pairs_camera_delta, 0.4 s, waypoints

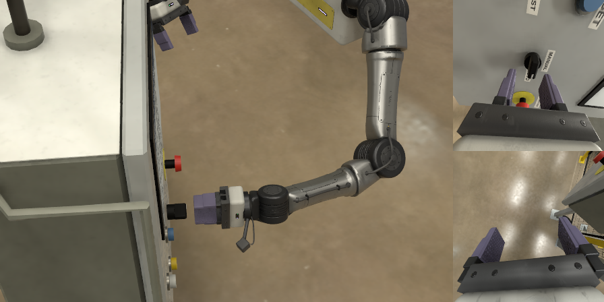R -124 -298 1976, 42 86 30, -59 51 -63, 94. L -64 137 1761, -100 7 -5, -1 -68 -73, 42. Camera 2689, -1 -68 -73

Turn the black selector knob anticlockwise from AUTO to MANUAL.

L: position x=-25 y=+0 z=-7 rotation rx=+0.0 ry=+0.0 rz=+0.0 grip=-8
